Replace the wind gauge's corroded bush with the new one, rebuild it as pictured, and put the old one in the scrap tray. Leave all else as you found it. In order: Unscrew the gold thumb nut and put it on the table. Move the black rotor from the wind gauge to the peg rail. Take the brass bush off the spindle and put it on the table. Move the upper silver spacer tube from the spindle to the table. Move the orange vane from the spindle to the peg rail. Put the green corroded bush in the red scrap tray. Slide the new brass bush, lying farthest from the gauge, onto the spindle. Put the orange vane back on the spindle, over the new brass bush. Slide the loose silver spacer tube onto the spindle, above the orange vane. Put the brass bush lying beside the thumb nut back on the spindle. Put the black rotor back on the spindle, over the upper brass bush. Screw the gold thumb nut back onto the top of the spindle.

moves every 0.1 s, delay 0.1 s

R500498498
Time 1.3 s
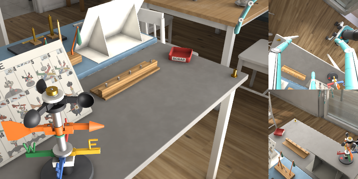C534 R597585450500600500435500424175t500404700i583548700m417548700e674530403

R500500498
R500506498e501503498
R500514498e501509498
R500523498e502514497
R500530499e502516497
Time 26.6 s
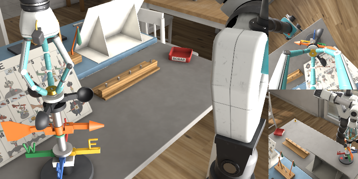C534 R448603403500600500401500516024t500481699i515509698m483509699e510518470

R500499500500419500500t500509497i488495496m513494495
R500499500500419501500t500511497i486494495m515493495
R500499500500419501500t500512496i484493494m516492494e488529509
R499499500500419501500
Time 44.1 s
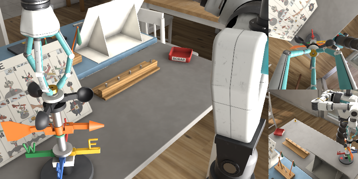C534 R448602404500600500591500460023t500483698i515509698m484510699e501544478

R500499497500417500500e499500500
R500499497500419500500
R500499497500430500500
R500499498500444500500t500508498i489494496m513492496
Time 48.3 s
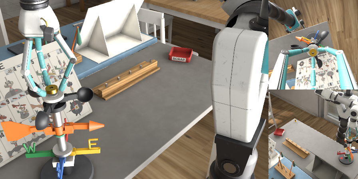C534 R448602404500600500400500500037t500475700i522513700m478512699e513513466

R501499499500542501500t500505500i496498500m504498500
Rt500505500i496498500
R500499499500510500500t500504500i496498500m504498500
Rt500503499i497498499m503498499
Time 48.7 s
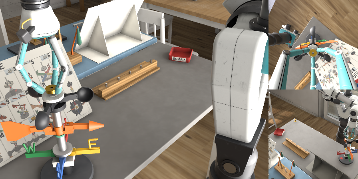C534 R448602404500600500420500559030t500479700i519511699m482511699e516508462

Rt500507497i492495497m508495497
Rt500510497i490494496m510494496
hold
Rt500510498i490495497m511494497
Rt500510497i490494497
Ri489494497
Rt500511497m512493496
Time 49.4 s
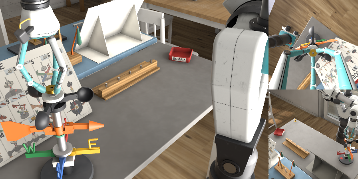C534 R448602404500600500421500562023t500481699i515509699m484509699e516508462

Ri488493496
Rt500512496m513492495
Rt500513496i486492495m515491494
R500499499500498500500e500500498
R500499499500487500500e498504503
R500499499500473500500
R500499499500454500500e490518516
R500499499500438500500
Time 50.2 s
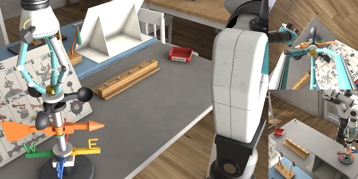C534 R448602404500600500413500549023t500481699i515509699m484509699e515508462

R500499499500428500500e486527520
R500499499500422500500
R500499499500421500500e487529518
R500499499500420500500
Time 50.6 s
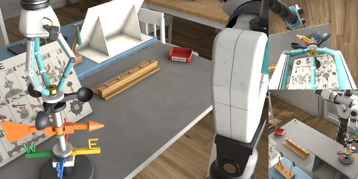C534 R448602404500600500401500488023t500481699i515508699m484509699e512516468

R500499499500420501500e487529514
R500499499501419501500
R500499499501419501500e489528511
R499499499501419500500
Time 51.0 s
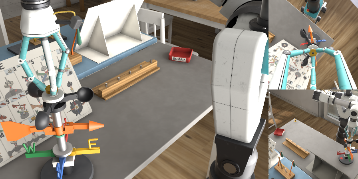C534 R448602404500600499443500418023t500481699i515508699m485509699e508525473

R499499499501420500500e490525506
R499499499500420500500i484492494
R499499499500420500500e492523505
R499499499500419500500
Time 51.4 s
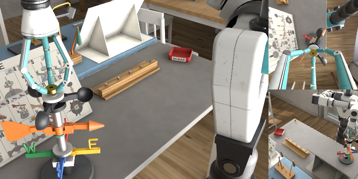C534 R448602404500600500534500406023t500482699i516509699m485510699e505533476

R499499498501419500500
R500499498500419501500e492522502
R500499498500419501500
R500499498500419501500m515489494
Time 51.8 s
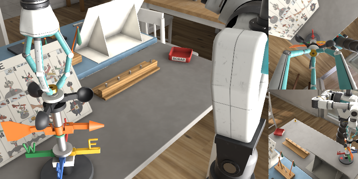C534 R448602404500600500593500463023t500482699i515509699m485510699e502540477

R500498498500420500500e494518500
R500498498501422500500
R500496498501433500500
R501496498500446500500
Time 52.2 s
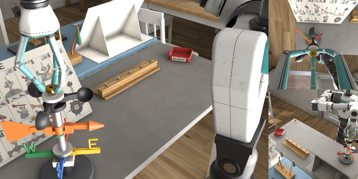C534 R448601404500600500594500535023t500482699i515509699m484510699e500546477

R501497498500466500500
hold
hold
R500499498500497500500
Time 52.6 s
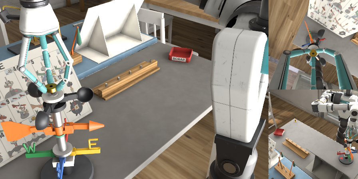C534 R448601404500600500567500574023t500482699i515509699m484510699e500549477

hold
R500499499
hold
R501498499
R501494499
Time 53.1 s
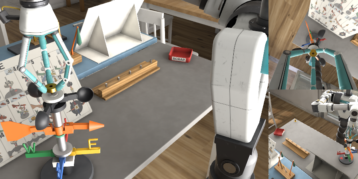C534 R448601404500600500566500575023t500482699i515509699m484510699e499549477

R501490498
R500487498
R500488498e501491499
R500491498
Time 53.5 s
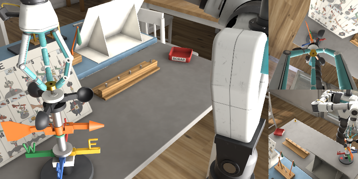C534 R448599404500600500566500575023t500482699i515509699m484510699e500548477

hold
hold
hold
hold
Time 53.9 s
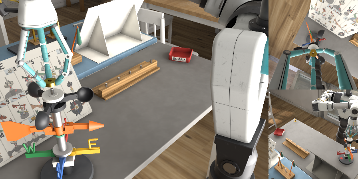C534 R448597404500600500566500575023t500482699i515509699m484510699e500546476

R506490504500502500500
R513481510500504500500e512482513
R528479525500507501500e523475530
R543485538500510500500t500511497i484492494m516490494e535477548
R555501548500513500500e541491561
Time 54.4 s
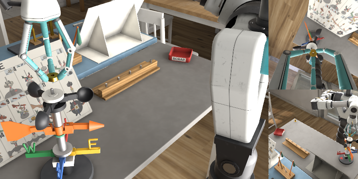C534 R450593406500600500568500573023t500482699i515509699m484510699e503542479

R560517554500515500500e545504566
R559535552500517499500e545518565
R556548549500518499500e544525560
R550559543500519499500e542532552
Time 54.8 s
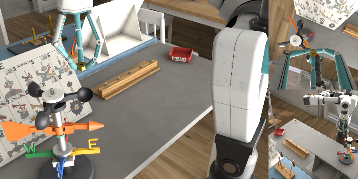C534 R467596422499600500578501562023t500482699i515509699m484510699e516540499

R544567538501519499500e539537547
R538574532501519499500e534541539
R533579526500519499500e530546532
R528583521500518499500
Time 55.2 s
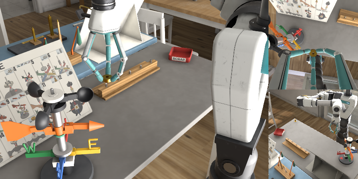C534 R481615436499600500589501546023t500482699i515509699m484510699e527551514

R523585517500518499500e523560522
R518587513500517500500
R514588509500517500500
R510587506500515500500
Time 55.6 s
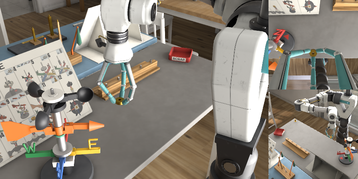C534 R488641442500600500596500527023t500482699i515509699m484510699e534567521

R508582504500514500500
R505570502501510501500
R503556500501507501500
R502538499
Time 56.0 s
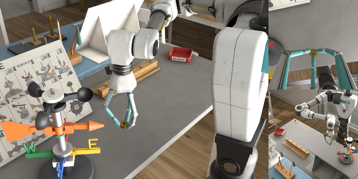C534 R491667444501600499599499512023t500482699i515509699m484510699e538585522

R501524499
R501513499
hold
hold
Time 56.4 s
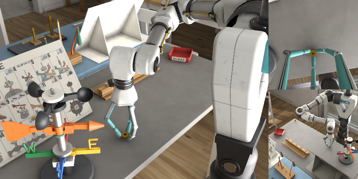C534 R491677444500600500600500509023t500482699i515509699m484510699e538591521

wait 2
Rt500505498i492496497m508495497
Rt500501500i500500501m500500501
Rt500499500i501500500m499500500
Rt500499500i501501500m499501500
Rt500498499i501501499m499501499
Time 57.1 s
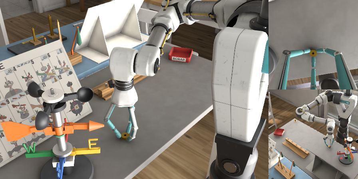C534 R491678445500600500600500509025t500481699i516510699m483510699e539592521

Rt500498500i502501500m498501500
Rt500495500i505503500m496502500
hold
Rt500497501i504502501m497501501
Rt500499501
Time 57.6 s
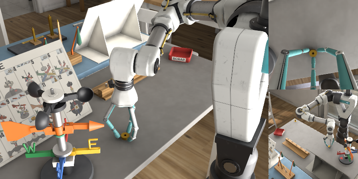C534 R491678445500600500600500509036t500475699i521513699m479512699e539592521

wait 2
R500486499t500499500i501500500m499501500
R499471499t500498500i502501500m498501500
R498449498t500496500i503501500m497502500
R497432497t500498500i501501500m498501500
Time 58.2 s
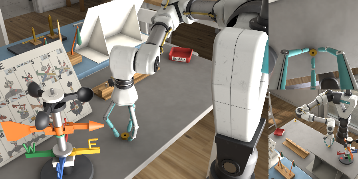C534 R491677444500600500600500509040t500474700i523513700m477513700e538590522

R496420495t500495500i504502500m496502500
R494413492t500498500i502501500m498501500e491444501
R491411489t500494500i506503500m494503500e487442495
R487410485t500499500i502501500m498501500e484442490
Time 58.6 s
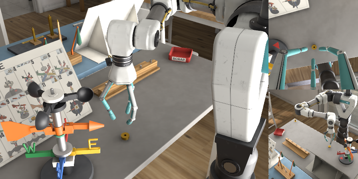C534 R490654444499600500600501509050t500468700i527516700m473515700e536577522

R483412482t500494500i506503500m494504500e482444485
R479413478t500498500i502501500m499501500e479445479
R475416473t500493500i506504500m494504500
R470419469t500498500i501501500m499501500
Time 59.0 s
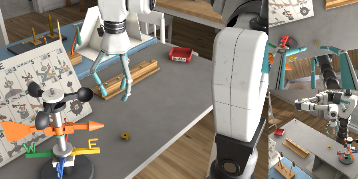C534 R486630440499600500600501509059t500464700i531518700m468518700e531559518

R464424463t500493500i506503500m494503500
R459430459i504502500
R452439453e463464447
R447448448e462469441
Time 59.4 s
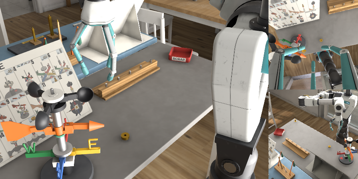C534 R475603430500600500600500509073t500456700i537521700m463521700e521545507

R443463445e461477436
R443478444e462486434
R451497452
R462510462
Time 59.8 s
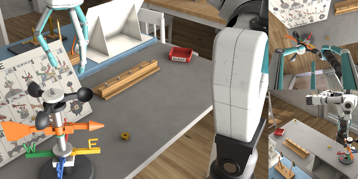C534 R458590414501600500600499510075t500456700i538522700m462522700e509537487

R476517477
R487517487
R495514494
R499510497
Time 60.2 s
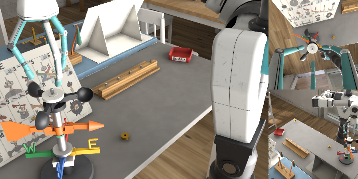C534 R448594404501600500600499509075t500455700i538522700m462522700e502538476

hold
hold
hold
hold
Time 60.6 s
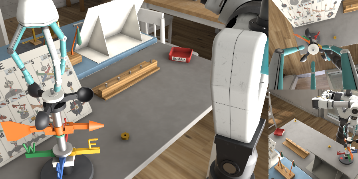C534 R448596404500600500600500510075t500455700i538522700m462522700e502540476

R501513499500488500500
R500528499500478500500
R500542499500474500500e495528508
R500546499500478500500e495528507
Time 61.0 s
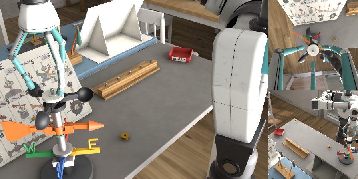C534 R448601404500600500598500522075t500455700i538522700m462522700e501542477

R501540498500486500500e497524507
R502530498t500503500i497499500m503499500e498517505
R500517499t500509500i492496500m508496500
Rt500512500i490494500m511494500
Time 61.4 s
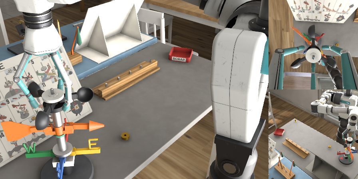C534 R448613404500600500593500537072t500457700i537521700m463521700e500550479

Rt500504499i495497499m505497499
Rt500510498i488493497m512493497
Rt500502500i498499500m502499500
Rt500508499i491495498m509495498
Rt500513497i483490496m517490496
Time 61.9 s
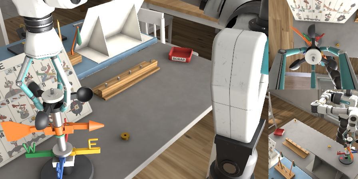C534 R448614404500600500593500537052t500467699i528516699m472516699e500551479

Rt500517495i478487493m522487493
Rt500516496i479488494
Rt500515497
Rt500514497i480489494
Rm520488494
hold
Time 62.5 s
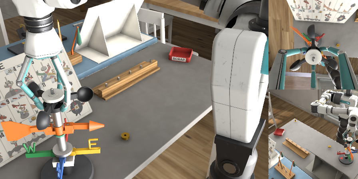C534 R448614404500600500593500537049t500469698i527515699m473516699e500551479

Rt500513497i480490494
R501497498
R501487499
R501474499
R500461499t500514497i479491494m521487494
R501454498
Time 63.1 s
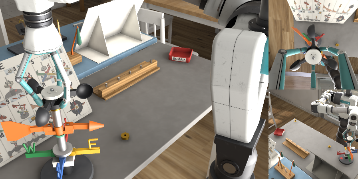C534 R448610404500600500593500537049t500469698i527515699m473516699e500550479

R500458498
R501467498
R501479498t500513497i480490494m520488494
hold
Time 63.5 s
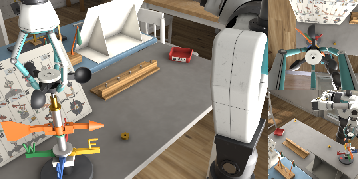C534 R448598404500600500593500537049t500469698i526516699m472516699e501544477

Ri481491495m520489495
R500498499i480491494m521488494
hold
R500499499
hold
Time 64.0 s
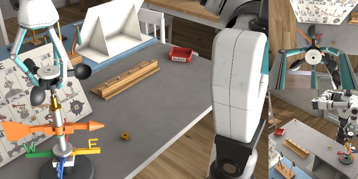C534 R448597404500600500593500537049t500469698i526516699m472516699e501543477

R501497500
R503489505500501500500e506492506
R507481514500503500500e514478512
R514480532500506500500e525473528
R522485550500509500500e533480544
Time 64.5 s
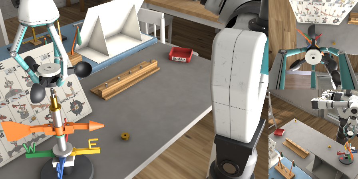C534 R448595405500600500593500536049t500469698i526516699m472516699e502541478

R528495565500511500500m522489494e539492557
R531504573500513500500e542504562
R532510575500514500500e545510562
R532515575500515499500e549513560
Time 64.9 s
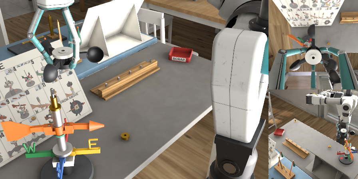C534 R454592420500600500596500528049t500469698i526516699m472516699e513536493

R532519574500515499500
R532522573501515499500
R531524572501516499500
R531525571501516499500e556522544
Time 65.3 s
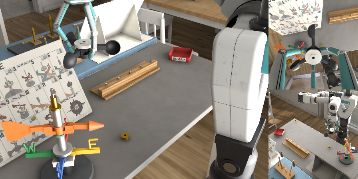C534 R463596443499600499599501513049t500469698i526516699m472517699e528540511

R531526571501517499500e558522540
R531528571501517500500
R531529571500517500500
R530530570500517500500i480492495m521489494e561525528
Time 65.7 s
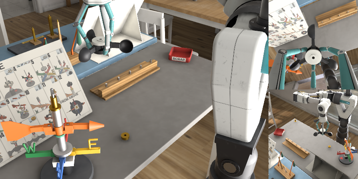C534 R473606469500600500600500493049t500469698i526516699m472517699e545547524

R530531570500517499500e561524524
R530532569501517499500e558523519
R530533569501517499500e556522515
R530534569501517500500
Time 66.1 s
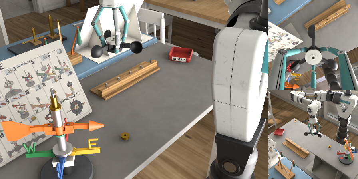C534 R482615491500600499597500475049t500470698i526516699m472517699e563554532

R529536569501517500500
R529537568501516500500t500512498
R529539567501516500500
R529539566501515500500
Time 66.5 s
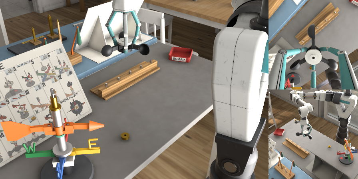C534 R489625510500600499592500460049t500470698i526516699m472517699e579561536

R529541565501515500500t499511498i481492495m521490494
R529544563501514500500t499510498i482493495m520491494
R527548561501514500500i483493496m519491495
R525550557501513500500t499509498m518491495
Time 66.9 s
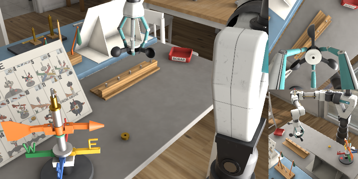C534 R499640533500600499583500444049t500469699i526516699m472517699e591568536

R521550547501511500500i483494496
R516546535501509500500
R510538521501506500500
R505528510
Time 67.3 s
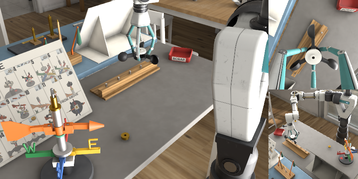C534 R505655549500600499576499434050t500469699i526516699m472517699e596573536

R502518503501502500500
R500511500
hold
hold
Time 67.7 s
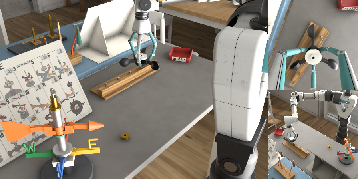C534 R506663552500600499573499432050t500469699i526516699m472517699e596576536

hold
hold
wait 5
R499504498
R498510498t499508499i484494496
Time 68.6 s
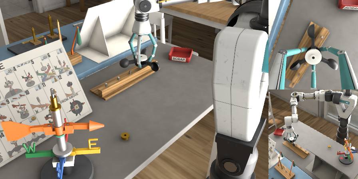C534 R506664552500600500573500432050t500469699i526516699m472517699e596576536

R498514498
R499513499e497503500
R500509499e498500500
Rt499507499i486496497m516492496
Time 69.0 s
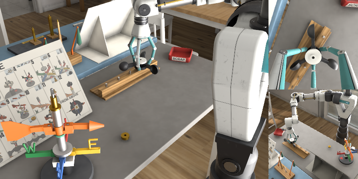C534 R506668552500600500573499432050t500469699i526516699m472517699e595577536

R500500499t499506499i487496497m515492496
Ri488497498m514493496
Rt499505499i489497498
Rm513493497
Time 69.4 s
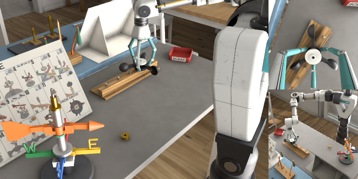C534 R506669552500600500573500432050t500469699i526517699m472517699e594577536

hold
Rt500504499i492498498m510495497
Rt500501500i497499500m503498500
Rt500499500i501500500m499500500
Rt500499500i501501500m499501500
Rt500498500i502501500m499501500
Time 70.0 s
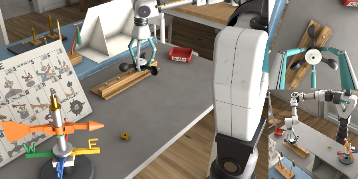C534 R506669552500600500573500432054t500467699i528517699m470518700e594577536

Rt500498500i502501500m499501500
Rt500494500i505503500m496502500
Rt500491500i508504500m492504500
Rt500492500m494503500
Ri505502500
